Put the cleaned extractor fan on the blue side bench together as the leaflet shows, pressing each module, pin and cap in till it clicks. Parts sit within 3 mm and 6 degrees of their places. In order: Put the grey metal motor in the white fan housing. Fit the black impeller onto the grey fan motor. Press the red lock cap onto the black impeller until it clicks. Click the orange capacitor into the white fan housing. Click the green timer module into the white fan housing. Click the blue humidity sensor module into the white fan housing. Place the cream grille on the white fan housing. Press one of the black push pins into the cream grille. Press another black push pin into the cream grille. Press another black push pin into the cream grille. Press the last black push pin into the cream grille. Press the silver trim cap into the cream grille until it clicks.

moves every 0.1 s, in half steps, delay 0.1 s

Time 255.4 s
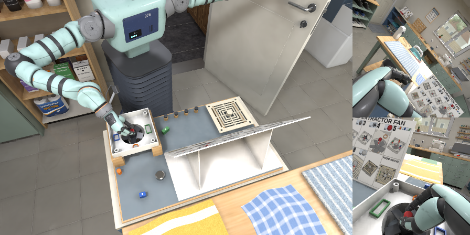C554 R457671357554583516531498405006t513525604i513550606m506538553e356626399 L593590473441510420424460551081t513510603i518411604m503411605e567629562

R498494502t501498500i500503500
R494480501t500494500i499508500m500499503
R490468503t499503500i500498500m499499509
R492478503t499506500i501494500
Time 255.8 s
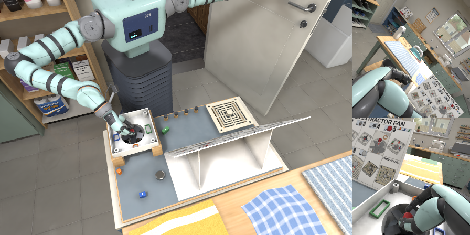C554 R456669357554583516531498405012t514521604i513555606m506537555e355623400 L593590473441510420424460551081t513510603i518411604m503411605e567629562

Rt499506500i501493499
R498500502t500505500i501492499
Rt499504500i500494500
R498498502t500504500
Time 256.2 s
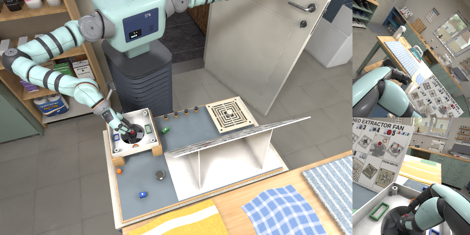C554 R455667358554583516531498405002t513527604i514547605m505537562e355622400 L593590473441510420424460551081t513510603i518411604m503411605e567629562

R498498502t500504500i501496500
R498502502t500505500i500497499
R498508502t500505500
R498512502t500505500
